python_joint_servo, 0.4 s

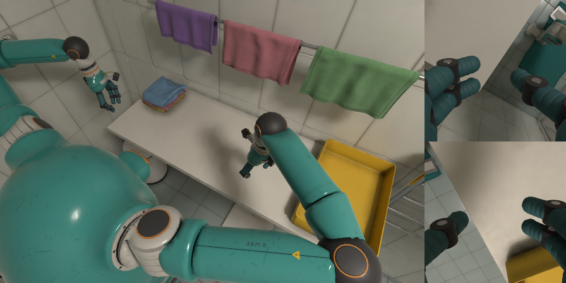R joints 92 92 -69 125 -78 80 -108, 399 -276 1010, 9 9 -99, 95 -29 7, 49, tips 0 -34 145, 12 32 147, -12 33 147. L joints 37 105 -9 133 -68 82 -96, 326 308 1030, 7 -13 -99, -83 -56 1, 27, tips 0 23 146, 12 -22 147, -12 -22 147. Torso joints 465. Base. Camera 7 -407 1667, 48 37 -79, 58 -81 -2
right.servo_j([1.603, 1.607, -1.199, 2.190, -1.357, 1.390, -1.883])
right.gripper.move(0.049)
right.move_thumb(0.000, -0.034, 0.145)
right.move_index(0.012, 0.032, 0.147)
right.move_middle(-0.012, 0.033, 0.147)
left.servo_j([0.644, 1.828, -0.149, 2.323, -1.189, 1.427, -1.680])
left.gripper.move(0.027)
left.move_thumb(0.000, 0.023, 0.146)
left.move_index(0.012, -0.022, 0.147)
left.move_middle(-0.012, -0.022, 0.147)
torso.move(0.465)
base.move(0.000, 0.000, 0.000)

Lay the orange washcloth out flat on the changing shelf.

right.servo_j([1.602, 1.599, -1.201, 2.180, -1.360, 1.392, -1.887])
right.gripper.move(0.050)
right.move_thumb(0.000, -0.033, 0.146)
left.servo_j([0.661, 1.805, -0.160, 2.316, -1.201, 1.447, -1.675])
left.gripper.move(0.028)
left.move_thumb(0.000, 0.024, 0.145)
left.move_index(0.012, -0.023, 0.146)
base.move(-0.087, 0.000, 0.000)
